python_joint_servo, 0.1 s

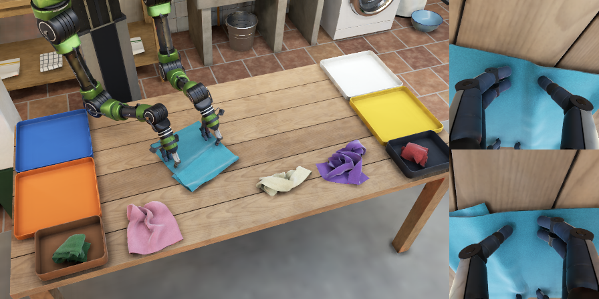R joints -21 9 103 -15 -72 -160, 559 -67 21, 4 0 -100, -100 -1 -4, 37, tips 0 -26 146, 12 28 146, -12 27 147. L joints -12 6 107 -13 -71 -163, 563 146 22, 6 1 -100, 99 10 6, 40, tips 0 30 145, 12 -27 147, -12 -27 147. Torso joints 572. Base. Camera 1622 -606 1393, -53 41 -74, 62 79 0
right.servo_j([-0.368, 0.156, 1.797, -0.254, -1.258, -2.789])
right.gripper.move(0.037)
right.move_thumb(0.000, -0.026, 0.146)
right.move_index(0.012, 0.028, 0.146)
right.move_middle(-0.012, 0.027, 0.147)
left.servo_j([-0.206, 0.104, 1.860, -0.219, -1.239, -2.846])
left.gripper.move(0.040)
left.move_thumb(0.000, 0.030, 0.145)
left.move_index(0.012, -0.027, 0.147)
left.move_middle(-0.012, -0.027, 0.147)
torso.move(0.572)
base.move(0.000, 0.000, 0.000)

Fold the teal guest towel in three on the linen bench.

right.servo_j([-0.369, 0.152, 1.799, -0.257, -1.255, -2.787])
right.gripper.move(0.027)
right.move_thumb(0.000, -0.020, 0.146)
right.move_index(0.012, 0.023, 0.146)
right.move_middle(-0.012, 0.021, 0.147)
left.servo_j([-0.205, 0.105, 1.856, -0.217, -1.242, -2.847])
left.gripper.move(0.031)
left.move_thumb(0.000, 0.026, 0.145)
left.move_index(0.012, -0.022, 0.147)
left.move_middle(-0.012, -0.022, 0.147)
